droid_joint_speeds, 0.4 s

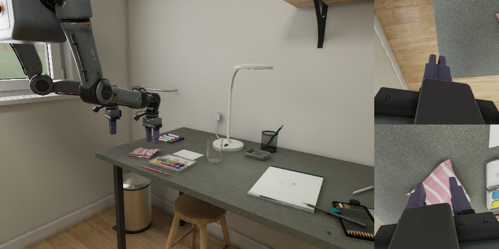R joints 10 -5 -15 72 18 -83 1, 475 -141 806, 0 -1 -100, -6 -100 1, 44. L joints 11 2 -22 79 -74 -84 78, 390 70 833, 0 0 -100, -29 -96 0, 5. Torso joints 573. Base. Camera -415 -1075 1199, 76 61 -23, 63 -78 1

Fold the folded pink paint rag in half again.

[-0.03, -0.02, -0.11, -0.01, -0.01, 0.02, 0.47, 0.53, 0.01, 0.01, -0.02, -0.01, 0.02, 0.02, 0.00, 0.92, 0.003, 0.000, 0.000, 0.000]
